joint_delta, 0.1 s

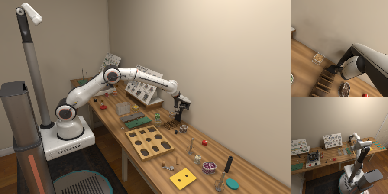R joints 21 45 64 9 41 -43, 838 -252 105, 3 0 -100, 100 -3 3, 0, tips 22 55 176, 23 78 178, 9 62 93, -14 58 83, -30 58 75. Torso joints 530. Base. Camera -73 -1013 748, 54 73 -41, 82 -58 5

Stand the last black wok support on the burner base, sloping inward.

R500489481476534506500t502515495i503484494m500500497r499501498l500501498 B500500500
